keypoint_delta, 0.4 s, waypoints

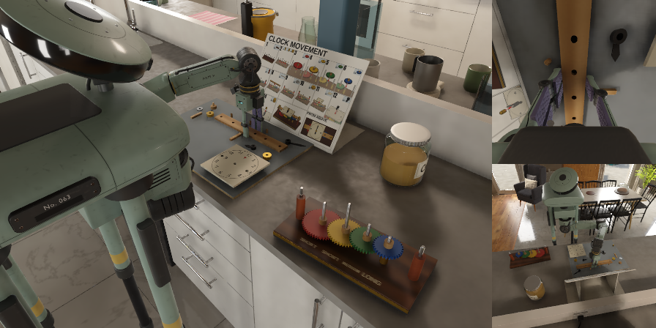R -13 691 1116, 0 100 0, -72 0 -69, 39. Base. Camera 719, -3 60 80, 100 5 0

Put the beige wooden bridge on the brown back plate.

R501485498493501494507501508 B500500500
